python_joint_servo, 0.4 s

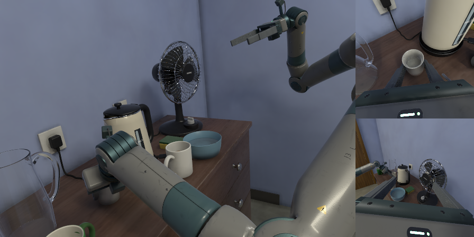R joints 45 41 1 144 -104 83 26, 518 -177 369, 67 70 -26, 71 -70 -6, 128. L joints 28 51 -12 93 -113 67 -17, 718 451 33, 63 -32 -71, -45 -89 0, 61. Torso joints 681. Camera 194 857 428, 51 -80 -32, -85 -51 -11
right.servo_j([0.792, 0.715, 0.020, 2.518, -1.816, 1.446, 0.461])
right.gripper.move(0.128)
left.servo_j([0.497, 0.885, -0.215, 1.623, -1.972, 1.166, -0.291])
left.gripper.move(0.061)
torso.move(0.681)

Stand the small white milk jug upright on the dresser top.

left.servo_j([0.497, 0.886, -0.215, 1.624, -1.971, 1.167, -0.290])
left.gripper.move(0.086)
